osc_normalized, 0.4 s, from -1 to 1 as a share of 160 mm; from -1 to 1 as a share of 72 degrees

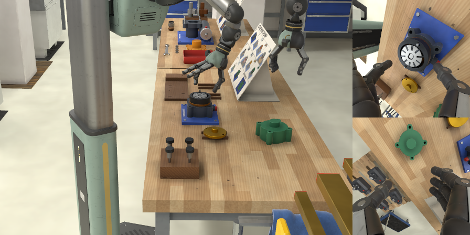R 551 -293 257, -4 1 -100, -56 83 3, 75, tips 0 -47 145, 23 45 146, 0 45 147, -23 45 147. L 375 -16 135, -46 6 -89, 88 -11 -46, 81, tips 0 54 145, 23 -103 129, 0 -45 147, -23 -102 129. Base. Camera -657 -1524 806, 47 78 -41, 86 -51 1

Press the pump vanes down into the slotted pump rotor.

[0.000, 0.002, 0.000, 0.000, 0.000, 0.000, -0.18, 0.000, 0.000, 0.000, 0.000, 0.000, 0.000, 0.000, 0.000, 0.000, 0.000, 0.000, 0.000, -0.010, -0.001, -0.005, -0.004, 0.008, -0.011, 0.23, 0.000, -0.079, 0.000, 0.000, 0.032, 0.025, 0.000, 0.170, -0.025, 0.000, 0.018, 0.018, 0.000, 0.000, 0.000]
